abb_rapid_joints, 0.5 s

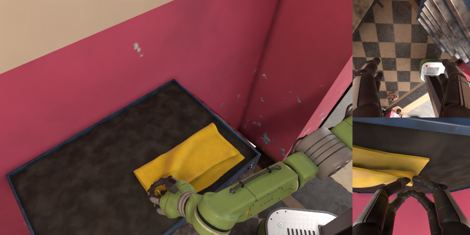R joints -34 58 10 30 106 100 130, 736 46 1007, 56 -43 -71, 61 79 -1, 2, tips 17 -8 148, 18 10 146, -18 5 148, -18 -5 147. L joints 24 38 71 10 72 -162 138, 575 421 1107, 0 0 -100, 0 -100 0, 126, tips 18 74 147, 18 -74 147, -18 -74 147, -18 74 147. Torso joints 711. Camera 650 323 1722, 7 -60 -79, -99 -11 -1
T_ROB_R: MoveAbsJ [-34.4,58.1,10.4,29.7,106.3,100.2,130.4], vmax, fine, tool0;
T_ROB_R: g_MoveTo 1.5;
T_ROB_R: Set_thumb [17.4,-7.8,148.3];
T_ROB_R: Set_index [18.4,9.8,146.4];
T_ROB_R: Set_middle [-18.4,4.7,147.7];
T_ROB_R: Set_ring [-18.4,-5.3,147.4];
T_ROB_L: MoveAbsJ [24.1,37.6,70.7,9.6,72.5,-162.2,138.4], vmax, fine, tool0;
T_ROB_L: g_MoveTo 126.1;
T_ROB_L: Set_thumb [18.4,74.0,146.6];
T_ROB_L: Set_index [18.4,-74.1,146.5];
T_ROB_L: Set_middle [-18.4,-74.1,146.5];
T_ROB_L: Set_ring [-18.4,74.1,146.5];
Set_torso [710.6];

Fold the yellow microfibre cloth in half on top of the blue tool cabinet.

T_ROB_R: MoveAbsJ [-34.7,58.1,9.2,29.5,107.0,98.9,131.9], vmax, fine, tool0;
T_ROB_R: g_MoveTo 0.0;
T_ROB_R: Set_thumb [18.4,10.3,139.3];
T_ROB_R: Set_index [18.4,-11.2,136.4];
T_ROB_R: Set_middle [-18.4,-18.3,134.7];
T_ROB_R: Set_ring [-18.4,17.7,135.4];
T_ROB_L: MoveAbsJ [24.1,37.7,70.6,9.6,72.5,-162.2,138.3], vmax, fine, tool0;
